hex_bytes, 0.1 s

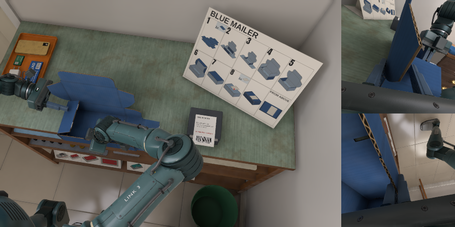R -267 949 299, -42 90 7, -15 1 -99, 3. L -367 893 435, 95 26 -19, -14 -20 -97, 49. Base. Camera 984, 1 92 40, 100 -1 0

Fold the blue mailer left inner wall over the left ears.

800800800800800800FFF7FB8078138268158078F0800800800
